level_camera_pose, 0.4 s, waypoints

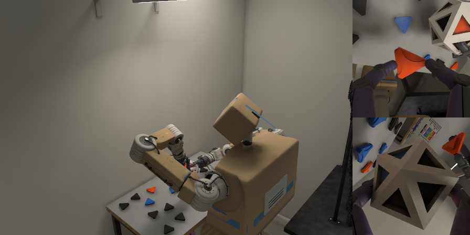R 25 897 1401, -76 2 -65, 35 -82 -44, 87, tips 0 -52 145, 0 51 146. L 13 836 1264, 23 93 27, 30 -33 89, 43, tips 0 30 146, 0 -30 146. Base. Camera 1020, -2 38 93, 100 5 0
R506724600424502435535418456087t500500500i500500500 L503709566523593527530467589043t500500500i500500500 B500500500

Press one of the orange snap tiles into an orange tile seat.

R506724600424502435535418456072t500529498i500450488 L500700579535586538546449573029t500490498i500514496
